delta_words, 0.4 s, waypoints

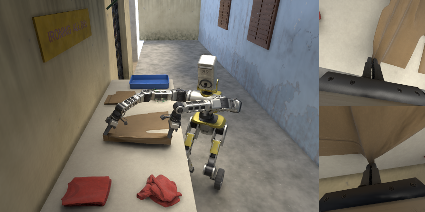R -378 845 1258, -54 81 -23, 31 -7 -95, 4. L 60 802 1160, -26 97 -1, -5 0 100, 4. Base. Camera 923, 0 45 89, 100 1 0

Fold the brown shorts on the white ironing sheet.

R left 1 up 32 away 27 tipnear 2 cw 1 tipright 1 open 2 L right 1 up 54 away 46 tipleft 2 close 4 B500500500
